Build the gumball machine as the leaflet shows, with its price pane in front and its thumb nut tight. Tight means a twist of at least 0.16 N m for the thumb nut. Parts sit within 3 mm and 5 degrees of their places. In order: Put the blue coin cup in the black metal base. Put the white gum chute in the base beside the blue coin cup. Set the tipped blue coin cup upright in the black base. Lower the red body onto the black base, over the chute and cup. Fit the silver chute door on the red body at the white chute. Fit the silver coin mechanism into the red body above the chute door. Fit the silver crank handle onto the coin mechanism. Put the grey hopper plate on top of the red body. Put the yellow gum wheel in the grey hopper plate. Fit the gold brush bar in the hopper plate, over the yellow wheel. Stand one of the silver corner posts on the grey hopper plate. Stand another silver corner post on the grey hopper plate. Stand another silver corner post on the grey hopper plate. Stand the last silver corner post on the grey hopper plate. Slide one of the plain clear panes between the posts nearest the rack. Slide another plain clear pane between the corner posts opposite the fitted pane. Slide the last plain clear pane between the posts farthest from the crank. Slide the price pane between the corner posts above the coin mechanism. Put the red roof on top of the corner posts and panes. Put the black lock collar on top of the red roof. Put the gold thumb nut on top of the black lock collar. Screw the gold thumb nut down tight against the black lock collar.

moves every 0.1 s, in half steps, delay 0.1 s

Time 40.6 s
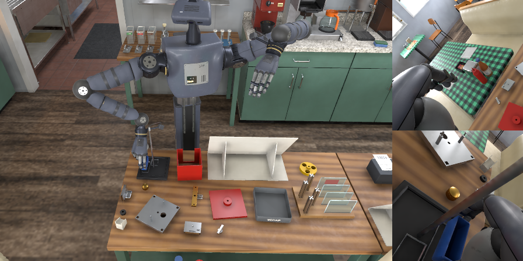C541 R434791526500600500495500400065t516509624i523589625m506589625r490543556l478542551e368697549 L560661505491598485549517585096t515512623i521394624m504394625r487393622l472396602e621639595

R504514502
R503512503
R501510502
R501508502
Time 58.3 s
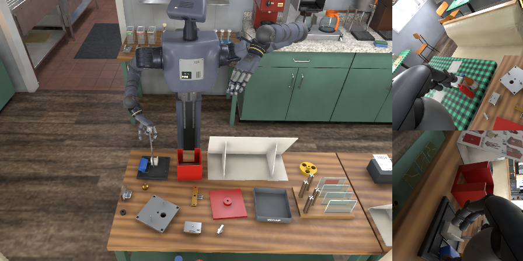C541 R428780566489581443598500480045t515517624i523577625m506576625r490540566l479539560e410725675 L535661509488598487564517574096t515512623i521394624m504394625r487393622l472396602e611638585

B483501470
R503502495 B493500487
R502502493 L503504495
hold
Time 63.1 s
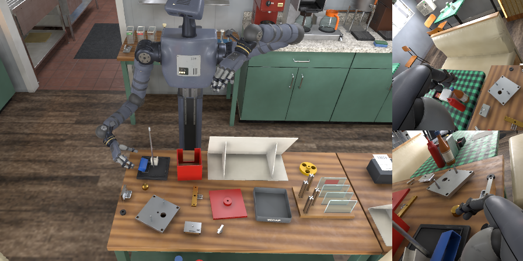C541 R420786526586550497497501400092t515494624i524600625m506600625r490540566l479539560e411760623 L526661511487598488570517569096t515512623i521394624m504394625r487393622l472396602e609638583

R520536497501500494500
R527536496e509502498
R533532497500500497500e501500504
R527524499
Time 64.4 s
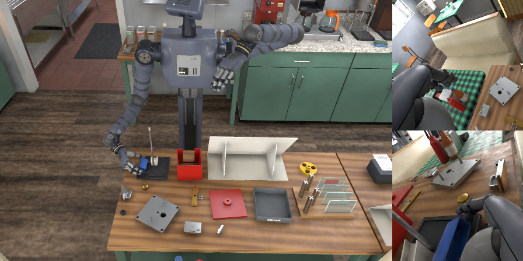C541 R429795525590543497497501400087t515496625i523597625m506598625r490540566l479539560e415761622 L526661511487598488570517569096t515512623i521394624m504394625r487393622l472396602e609638583

R500500500500500500500t500504500i500495500m500495500
R500500500t500505500i500494500m500495500
Rt500505500i500494500m500495500
Rt500505500i500494500m500495500
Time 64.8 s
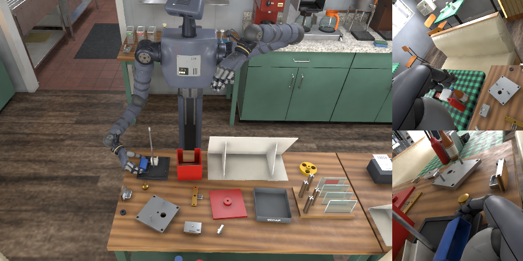C541 R429795525591542497497501400074t515502624i523590625m506592625r490540566l479539560e415761622 L526661511487598488570517569096t515512623i521394624m504394625r487393622l472396602e609638583

Rt500505500i500494500m500495500
Rt500501500i500494500m500495500
Rt500499500i500499500m500495500
Rt500504500i500499500m500499500
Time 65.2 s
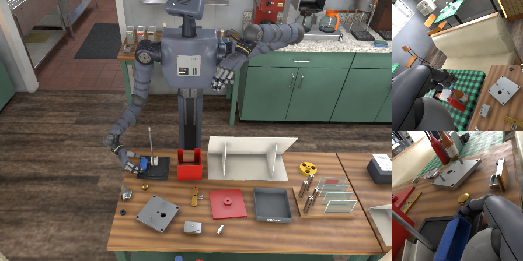C541 R429795525591542497497501400068t515503624i524586625m506586625r490540566l479539560e415761622 L526661511487598488570517569096t515512623i521394624m504394625r487393622l472396602e609638583

Rt500513500i500497500m500498500r500501498l500501498
Rt501520499i500493500m500495499r500500497l500500497
Rt501520499i499491500m500492499
Ri499489500m500490499r500500497l500500497
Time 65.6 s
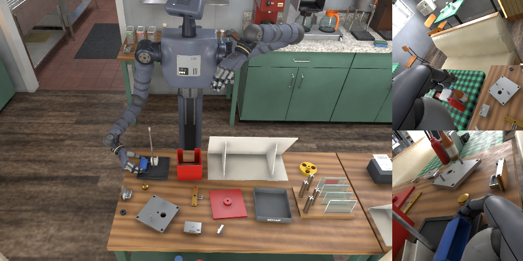C541 R429795525591542497497501400065t515506624i524586625m506586625r490540564l479539557e415761622 L526661511487598488570517569096t515512623i521394624m504394625r487393622l472396602e609638583

Rr500500497
R500492500498502507500t501519499l501501498
R498486501498504514500r500500497l501501498
R500482503499504524500
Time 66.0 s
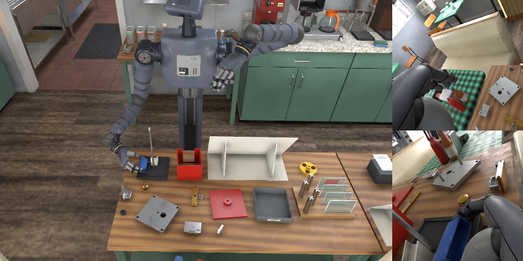C541 R428794525588547496495500400065t515506624i523585625m506586625r490540560l479540554e415760624 L526661511487598488570517569096t515512623i521394624m504394625r487393622l472396602e609638583

R503482503498504530500r500501497l500500498
R507486502499502531500
R509488498501500533500l500500498
R512490498501500533500r499501498l500501499
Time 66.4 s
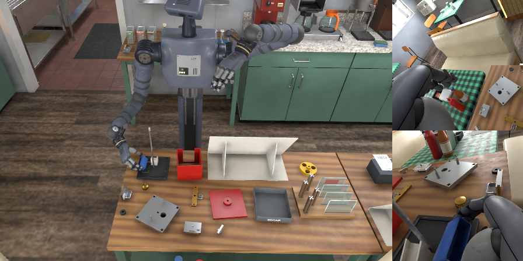C541 R429792526574567495494498400065t515506624i523585625m506586625r491541558l479540552e414760629 L526661511487598488570517569096t515512623i521394624m504394625r487393622l472396602e609638583

R512492498501500533500
R511494501501500533500
R511496501501500533500r500502499l500501499
R511498501502500534500
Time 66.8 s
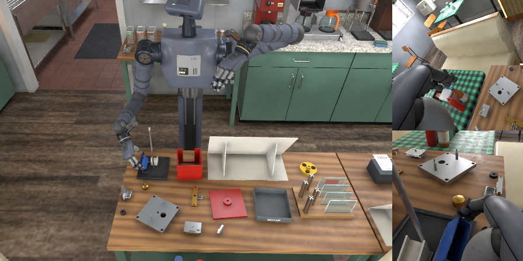C541 R431791526555583495494498400065t515506624i523585625m506586625r490542556l479541551e415760631 L526661511487598488570517569096t515512623i521394624m504394625r487393622l472396602e609638583

R510498500502500534500e494500499
R512498498501500533500e485498497
R512498498501500533500
R510498500501500533500
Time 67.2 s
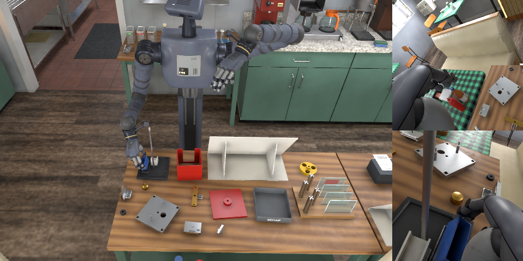C541 R432791525532595496495497400065t515506624i523585625m506586625r490543556l478542551e414760630 L526661511487598488570517569096t515512623i521394624m504394625r487393622l472396602e609639583

R513500500501500533500
R516502500502500534500e505502491
R516502500501500533500e492498486
R508502501501498527500
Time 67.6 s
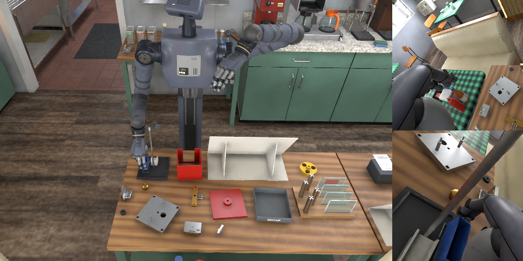C541 R434792525507600497495497400065t515506624i523585625m506586625r490543556l478542551e415760628 L526661511487598488570517569096t515512623i521394624m504394625r487393622l472396602e609638583

R506502501501498517500
R504502499500500510500
hold
hold
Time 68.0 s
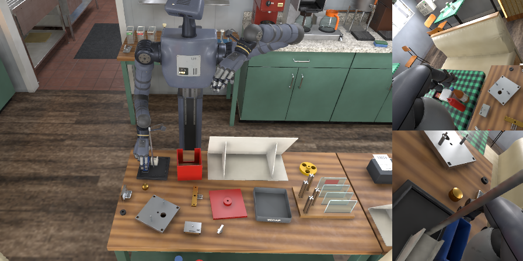C541 R435792525498600497496497400065t515506624i523585625m506586625r490543556l478542551e417761627 L526661511487598488570517569096t515512623i521394624m504394625r487393622l472396602e609638583

R498500501
hold
hold
R500506500500502500500
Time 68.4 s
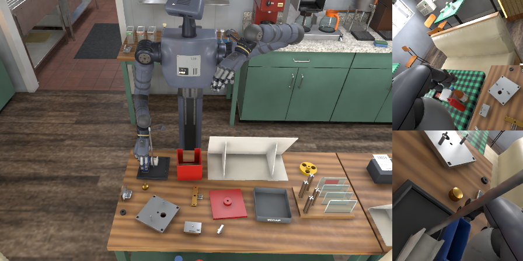C541 R435792525498600497496497400065t515506624i523585625m506586625r490543556l478542551e417761627 L526661511487598488570517569096t515512623i521394624m504394625r487393622l472396602e609638583

R500512500
R500512500
R500510500
hold
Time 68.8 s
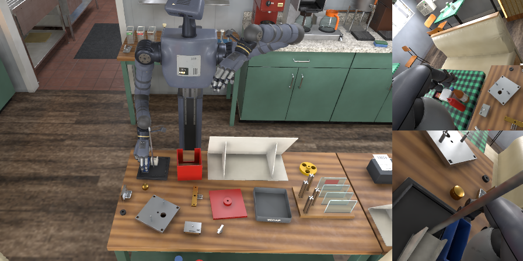C541 R435794525498600497495497400065t515506624i523585625m506586625r490543556l478542551e417761628 L526661511487598488570517569096t515512623i521394624m504394625r487393622l472396602e609638583

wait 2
R500500500t500510500i500495500m500496499
Rt499500500i500499500m500499500
Rt500498500i500502500m500502500
Rt500497500i500503500m500503500
Rt500497500i500504500m500504500
Rt500494500i500507500m500508500r500499502l500499501
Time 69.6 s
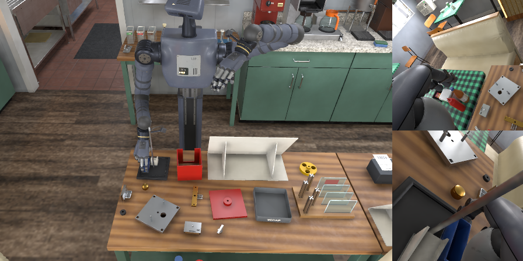C541 R435795525498600497495497400072t515502624i524589626m506589625r490543556l478542551e417761628 L526661511487598488570517569096t515512623i521394624m504394625r487393622l472396602e609638583

Rt500496500r500497503l501497503
Rr500498506l500499504
Ri500502500m500501500r500499504l500499503
Rr500500503l500500506
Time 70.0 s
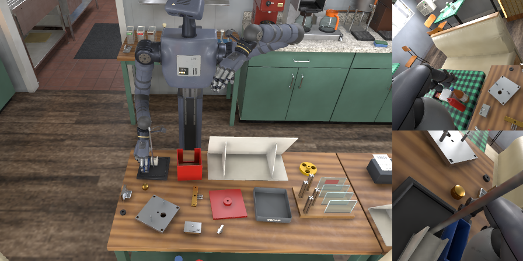C541 R435795525498600497495497400082t515498624i524594626m506595625r490541561l478540554e417761628 L526661511487598488570517569096t515512623i521394624m504394625r487393622l472396602e609638583

Rr500500502
Rr500500502l501499504
Rr500500502
Rr500500502
Rr500500502
R497492500r500500502
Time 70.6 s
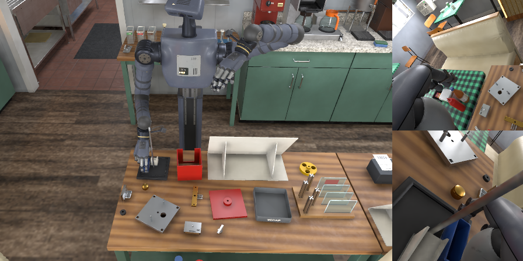C541 R435795525498600497495497400082t515498624i524595626m506595625r490540564l479539560e417761628 L526661511487598488570517569096t515512623i521394624m504394625r487393622l472396602e609638583

R496480498
R497462500500498500500
R497444503502494499500
R492436512503488497500
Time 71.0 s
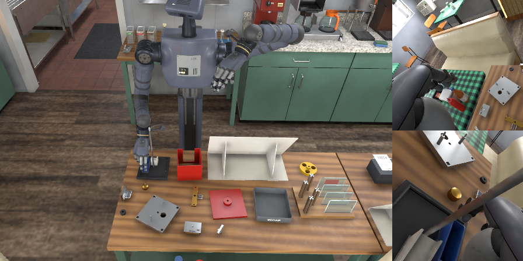C541 R434788525498600497496497400082t515498624i524595626m506595625r490540566l479539560e415760626 L526661511487598488570517569096t515512623i521394624m504394625r487393622l472396602e609638583

R484434525503480497500
R481444531503478497500
R484460528503484497500
R491478518503490500500
